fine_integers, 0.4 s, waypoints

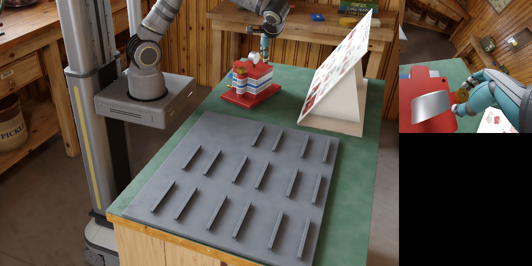R 438 175 122, 0 0 -100, -32 95 0, 44, tips 13 11 104, 18 68 105, 3 68 105. Base. Camera 728 -1112 657, -32 77 -55, 92 38 -1
43811,17480,12226,-5081,30980,-31,4375,1266,1135,10444,1772,6778,10513,322,6763,10499,0,0,0

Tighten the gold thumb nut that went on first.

43842,17527,12245,-5146,30965,-34,1943,1269,2417,10448,1770,5415,10518,323,5402,10501,1,5,1
